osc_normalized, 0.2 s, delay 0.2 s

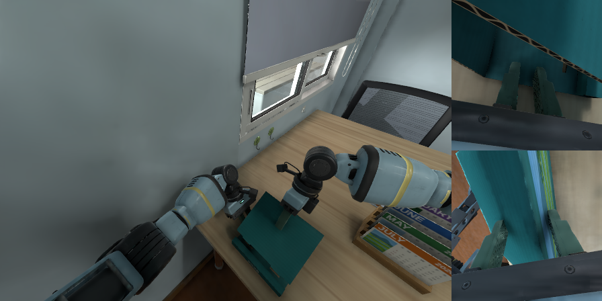R 406 -192 128, -22 27 -94, 60 -72 -34, 51. L 445 -108 18, -49 -42 -76, -64 76 -1, 18. Head -3 41. Camera 173 -3 617, 75 -4 -66, -5 -100 0

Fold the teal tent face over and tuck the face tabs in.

[-0.053, 0.060, -0.037, -0.151, -0.126, -0.001, 0.09, 0.000, 0.000, 0.000, 0.000, 0.000, 0.000, 0.68, 0.000, 0.000]
